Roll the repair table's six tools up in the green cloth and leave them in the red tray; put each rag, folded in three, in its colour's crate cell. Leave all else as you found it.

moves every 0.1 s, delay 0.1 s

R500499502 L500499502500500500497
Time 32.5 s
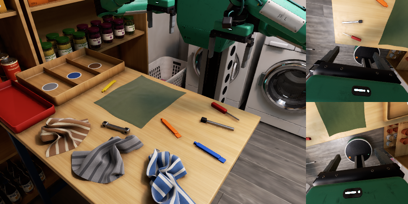C536 R508581498500600500424500565110e441566547 L563585427500600500424500565110e647570420

R498500501500502500500 L500501500500502500500
R496502500500505500497e496495507 L499503498500506500495e501497501
R494503499500507500500e496491509 L498505496500509500500
R493502499499508500496e496493509 L498506495500510500495e504495501
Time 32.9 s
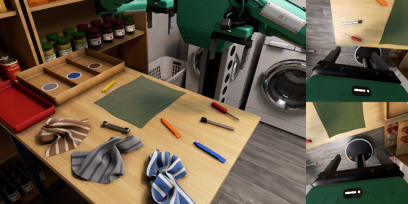C536 R507582498500600500428500569107e440565549 L563586426500600500428500570102e647570421

R492502499499509500500e495490511 L499507494500512500500e505490503
R492502498500509500500e495484513 L499507493499514500494e505491502
R492502498500509500500e496482513 L498508493499515500500e503493501
R491502498500510500495e496482514 L498509493500515500493e502493501
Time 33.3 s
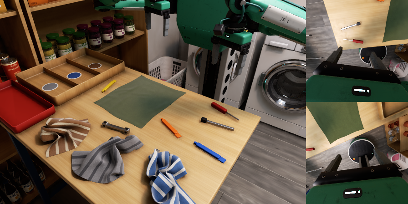C536 R504583496500600500437500578105e438559553 L562590423500600500443500582091e650566421

R490502498500511500500e497482514 L498510492500516500500e502496501
R489502497499512500500e497484514 L498510492500517501494
R489502497499512500497e499483512 L498510492500517500500
R488503497500512500495e500481512 L498510491499518500493
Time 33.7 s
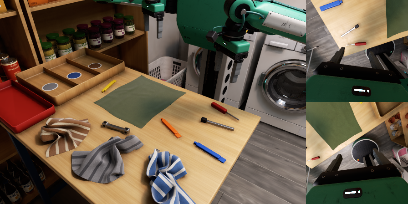C536 R499584495500600500452500588097e437551559 L562595418500600501466499594078e651565422

R488503496500512500500e500487509 L497511491499518500500
R489503496499513500496 L497511491500517500493
R489504496499513500500 L497511492500517500500
R488504496500513500500 L498511491499517500495
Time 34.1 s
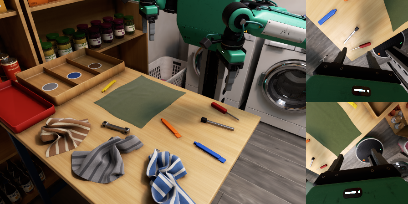C536 R494586492500600500470500595091e437546563 L560600414500600501492499600064e650567422

R488504496500514500500 L498512491499517500500
R488504496500514500494 L498512492500517500494
R487505496500514500500 L498512493500515500500
R486505496499515500497 L498512493500514501496
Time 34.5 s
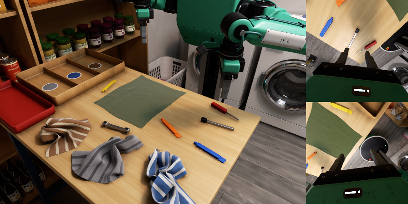C536 R489588490500600500491500600085e436547565 L560606409500600500519500598053e650570421

R487505496499515500500 L499513493500513500500
R487504496500515500497 L499514494499512500497
R487504497500515500500 L499514496499510500500
R488505497500515500497 L499514497500508500500
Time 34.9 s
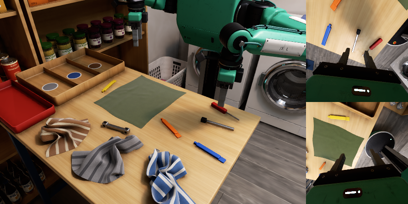C536 R483591487500600500514500599079e435548566 L559613406500600500537500593046e650572421

R488505496500515500500 L499513498500506500500
R488505496500514500497e500499501 L500513499500505500500
R488506496499514500500 L500515499
R487505495499515501497 L500517500
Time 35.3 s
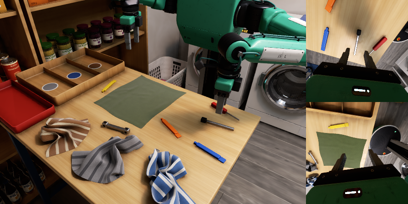C536 R477593485501600500536499593073e435548567 L559619405500600500546499589046e650575421

R487505496500515501500 L500518501
R489506496500515500497 L500519502e500502500
R489506497500515500500 L500514501e500502500
R489506497500515500500 L500506501
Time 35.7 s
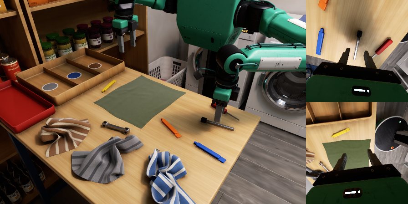C536 R472596482500600500557500582067e434549567 L559628405500600500545499589046e650577421

R490506497499515500500 L500502501
R490506498499514500495
R489506498500514500500
R490506497500514500500
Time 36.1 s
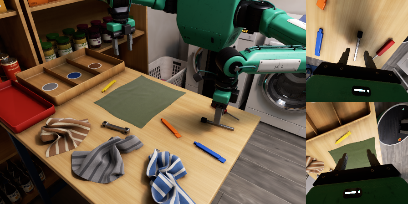C536 R467599481500600500574500567062e434550568 L559629404500600500545500589046e650577421

R491506497500514500500
R491506497500513500496
R492507498500513500500
R492509498499514500500
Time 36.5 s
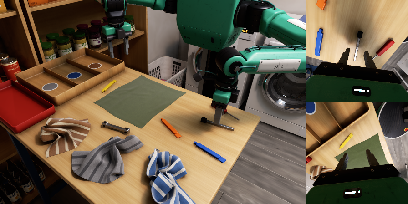C536 R463602479501600500587499550058e434552567 L559629404500600500545500589046e650577421

R491510498499515501500
R491511498500515500496
R492513498500515500500
R492514498500515500500
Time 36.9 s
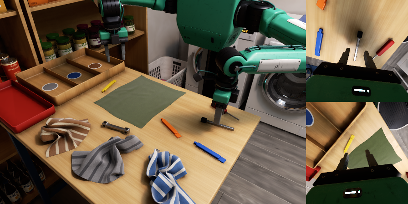C536 R459607477500600500596500529054e433554567 L559629404500600500545500589046e650577422

R492514498500516500500e500505497
R493515499500516500496e500504498
R494516499499515500500
R493516498500515500500
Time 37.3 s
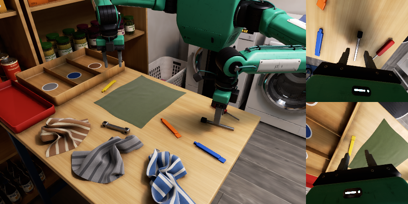C536 R456614476500600500600500505050e433556566 L559629404500600500545500589046e650577421

R493515498500515500500
R494514498500514501497
R495514498500513501500
R496513498499513500500
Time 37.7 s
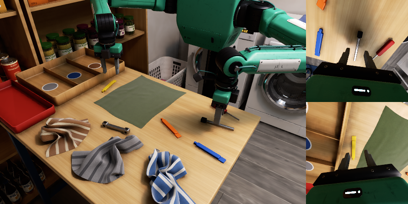C536 R453622474500600500598500483047e433559565 L559629404500600500545500589046e650577421

R495512499499511500500
R495510500500510500500
R496508499500508500500
R496507499500507500503
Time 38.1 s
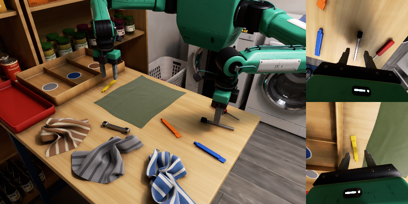C536 R451627473500600500594500466047e433561564 L559629404500600500545500589046e650577422

R497504500
R499501501500502500496
hold
hold
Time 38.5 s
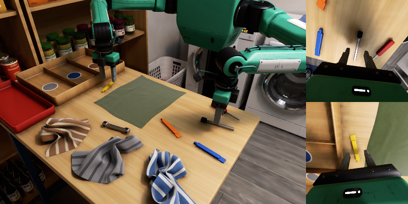C536 R450629473500600500592500461046e433563564 L559629404500600500545500589046e650577422

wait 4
R500499502 L500498502
R500498503 L500498503
hold
hold
R501499501499500500497 L501499501500501500495
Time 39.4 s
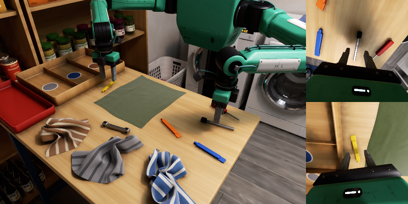C536 R450628473500600500592500461046e433562564 L559629405500600500545500589046e650577421

R500501501 L501500501
R499503501 L500502502
R498505501500499500495 L500504502499500500494
R498505501 L500505501
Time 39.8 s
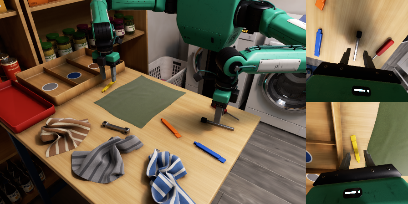C536 R450629473500600499592500461043e433563565 L559630405500600500546500589041e650578422

R498505501 L500504501
R498505501 L500504502
R498505501 L500504502500500500497
R498504502 L501504501500500500507
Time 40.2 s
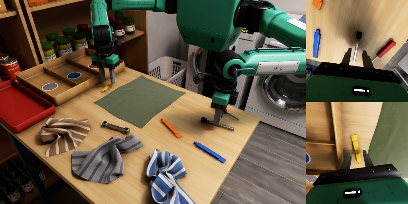C536 R449632473500600500592500462038e433564564 L559632405500600500546500589035e650578422

R498504502500500500503 L501505501
R498504501 L501505502
R499504501500499500496 L500505502
R500503501 L500504501
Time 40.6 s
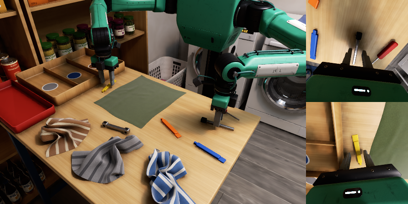C536 R448634473500600500592500462041e433565564 L559635405500600500546500589032e651579422

R501503501 L500504501
R501503502 L500503501
R501502502 L500503501
R500502501 L500502501
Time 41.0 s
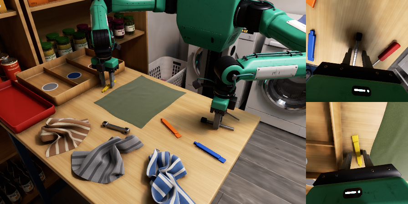C536 R448636473500600500593500463037e433566564 L559637405500600500546500589032e651580422

R500502501 L500502501
R500502501 L500502501
R500499501 L500499501
hold
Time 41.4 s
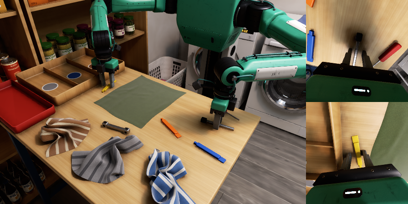C536 R448637473500600500593500463037e433567564 L559638405500600500546500589032e651581422

hold
hold
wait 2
R501500500500500500497 L500498502500500500497
R502500500 L500497502
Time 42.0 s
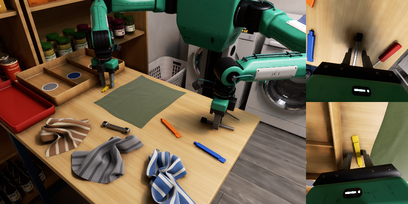C536 R448637473500600500593500463037e433567564 L559638405500600500546500589032e650581422

R502500500500500500497 L500497501500500500497
hold
R500500501500501500497 L500499501500500500497
hold
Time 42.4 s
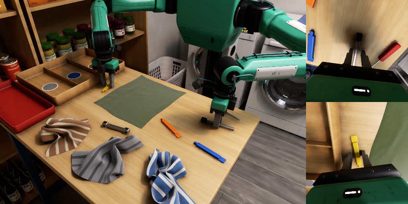C536 R449637473500600500593500463030e433567564 L559637405500600500546500589026e650580422

R500499501500500500497 L500499501500500500497
hold
R501499501500500500497 L500499501500500500497
hold
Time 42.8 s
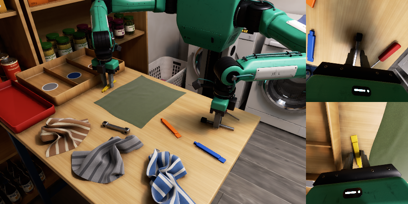C536 R449637472500600500593500462024e433567563 L559637405500600500546500589020e650580422

R500499502499500500497 L500499501500500500497
hold
R500499501500500500497 L500499502500500500497
hold
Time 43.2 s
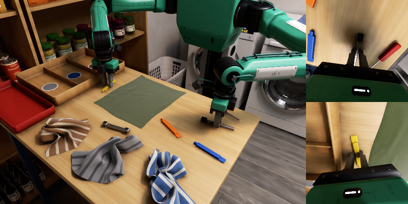C536 R449637473500600499593499462018e433567564 L559637405500600500546499589014e650580422

R501499501500500500497 L501499501499500500497
hold
R500499502500500500497
R500499501500500500497
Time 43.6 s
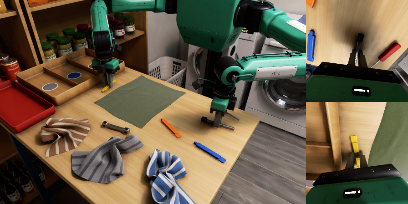C536 R449637473500600500593500462016e433567564 L559637405500600500546500589009e650580422

R500499501500500500497
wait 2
R500493501 L498489503
R500487501500500500497 L495479504
R500482502 L493474507
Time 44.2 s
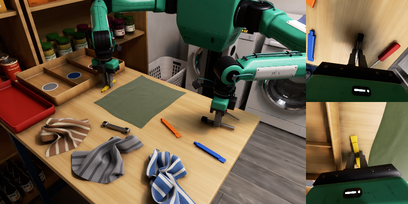C536 R449636473500600500593500462015e433566564 L559636405500600500546500589009e650580422

R501480502 L493475509
R501480501 L492481509
R500482501 L490489509
R500485501500499500500 L487495512
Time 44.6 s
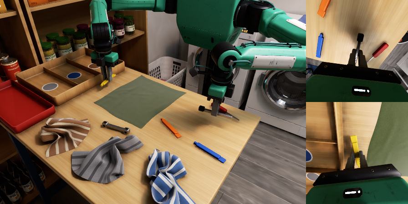C536 R449628473500600500593500462015e433563564 L555626408500600500546500589009e647577421

R500488503500498500500 L483497516500501500500
R499490505500496500500 L479498519500502500500
R498489506500493500500 L475498521500503501500e474500496
R497490507500491500500 L471499522500503501500e470498496
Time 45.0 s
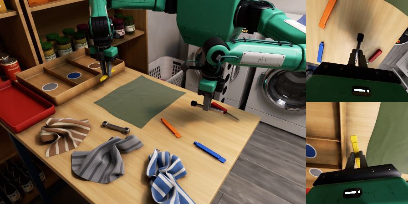C536 R449623474500600500594500465015e433561565 L548625414500600500548500588009e640578419

R496490508500489500500 L467499523500503500500
R495491510500487500500 L465499525500504500500
R495490511500485500500 L464499526500504500500
R495492512500484500500 L464500527500504500500
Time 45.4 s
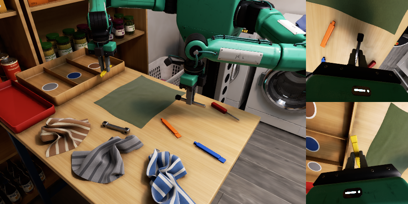C536 R447619477500600500598500482015e432559569 L533625424500600500552500585009e626578417

R495492513500484500500 L464500527500504501500
R495493514500483500500 L463499526500504501500e459500505
R495492514500482500500 L463498526500504500500e457497507
R494492514500482500500 L465498526500503500500
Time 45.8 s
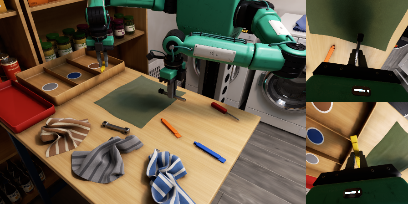C536 R444616482500600500600500507015e430559574 L517625435500600500557500582009e608578418

R494492514500482500500 L468499525500503501500
R495493513500483500500e498498512 L471499521500503501500
R496494512500483500500e499496508 L474499519
R495495511500484500500 L478499518500501500500
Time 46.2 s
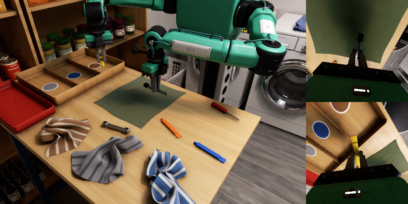C536 R441613488500600500594500534015e429558580 L501625445500600500561500579009e591578422

R496495511500486500500 L481501516
R496496511500488500500 L483507514
R497496509500489501500 L485513513
R498496507500491501500 L489516510
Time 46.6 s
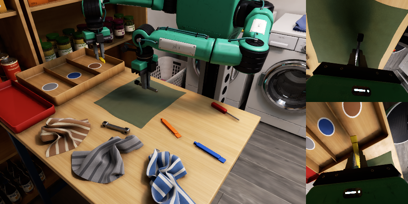C536 R438611493500600500584500554015e428557585 L492626452501600500562500579009e581579426

R499496505501493500500 L494516507
R501497502501496500500 L498513503
L501510501
L502508501
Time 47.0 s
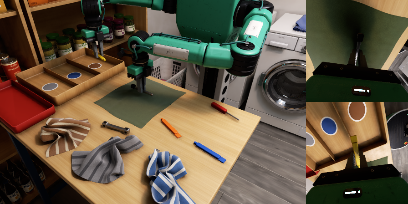C536 R437610495500600500578500563015e428557587 L488633455500600500562500579009e577583428

L502505500
L501502500
hold
hold
